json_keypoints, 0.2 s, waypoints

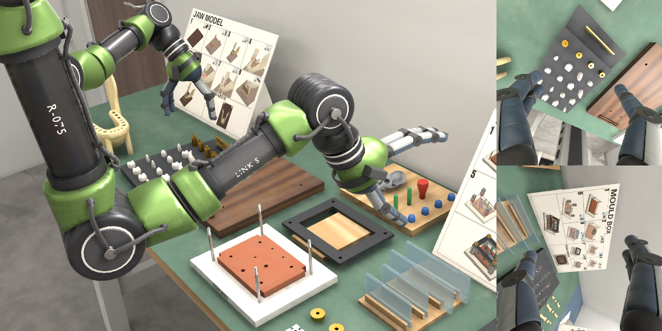R 586 -334 262, 86 -18 -48, 49 -1 87, 126, tips 0 -75 146, 12 74 147, -12 74 147. L 568 385 149, 0 0 -100, 48 -88 0, 108, tips 0 63 146, 12 -62 147, -12 -62 147. Base. Camera -93 -938 809, 45 74 -49, 82 -57 -10
{"right": {"points": [483.4, -312.3, 319.3, 550.7, -333.1, 197.8, 622.0, -334.0, 325.2], "thumb": [0.0, -74.9, 145.6], "index": [11.5, 73.7, 146.7], "middle": [-11.5, 73.7, 146.7]}, "left": {"points": [568.3, 385.0, 269.1, 598.2, 329.0, 148.9, 537.3, 441.4, 149.3], "thumb": [0.0, 63.1, 145.8], "index": [11.5, -61.8, 146.9], "middle": [-11.5, -61.8, 146.9]}, "base": [0.0, 0.0, 0.000]}

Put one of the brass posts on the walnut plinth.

{"right": {"points": [483.3, -312.6, 319.2, 550.6, -333.3, 197.7, 622.0, -334.2, 325.2], "thumb": [0.0, -74.8, 145.6], "index": [11.5, 73.6, 146.8], "middle": [-11.5, 73.6, 146.8]}, "left": {"points": [574.5, 358.3, 249.5, 607.7, 315.7, 129.4, 541.0, 401.2, 129.6], "thumb": [0.0, 52.1, 145.8], "index": [11.5, -50.8, 146.9], "middle": [-11.5, -50.7, 146.9]}, "base": [-0.1, 0.2, 0.000]}
